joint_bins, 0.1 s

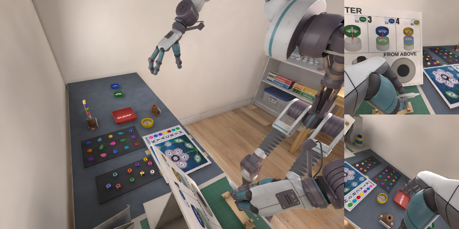R joints 30 146 -38 134 29 -1 101, 483 -497 262, 0 0 -100, 100 0 0, 119, tips 21 -13 152, 30 130 154, 6 130 155. L joints 42 42 -29 131 42 -65 57, 578 59 77, -6 -57 -82, -99 10 0, 0, tips 21 -44 153, 24 -72 154, 9 -54 87. Torso joints 438. Base. Camera 903 158 557, -46 -66 -59, -83 55 3

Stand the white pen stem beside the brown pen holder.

128 128 128 128 128 128 128 255 128 128 128 128 128 128 128 128 128 128 128 128 129 128 127 128 1 128 128 128 128 128 128 128 128 127 128 128 128 128
